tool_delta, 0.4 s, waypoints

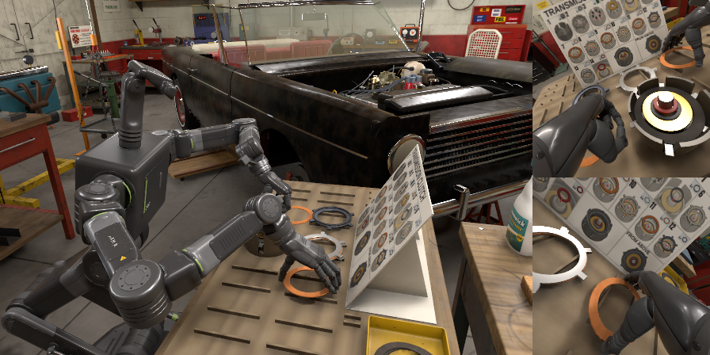R 85 607 766, 0 100 0, 98 0 -18, 96, tips 15 -18 120, 21 114 120, 4 113 122, -13 109 120, -28 103 103. L 15 586 1054, -8 95 -29, -96 0 28, 0, tips 17 -40 106, 19 -50 107, 7 -44 68, -10 -41 60, -21 -41 55. Base. Camera 642, -1 40 92, 100 3 0

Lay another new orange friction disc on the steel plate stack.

R500500496t500506502i500493503m500497501r500500500l500501499 L500500500t501498499i501502499m500500501r499501501l500500500 B500500500
